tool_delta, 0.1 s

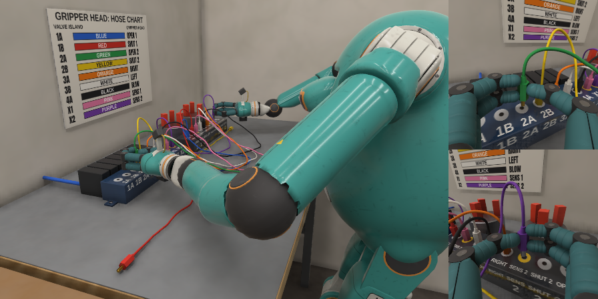R -46 290 1325, -100 3 -2, -2 -5 100, 7, tips 0 -12 129, 12 11 131, -12 12 130. L -231 291 839, -71 2 70, 70 2 71, 7, tips 0 13 129, 12 -11 131, -12 -12 130. Base. Camera 391, 0 32 95, 100 1 0

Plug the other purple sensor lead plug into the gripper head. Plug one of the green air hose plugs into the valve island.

R494499510500501500493t500514490i500486491m500487493 L495500510500500500493t500485490i500513492m500513493 B500500500
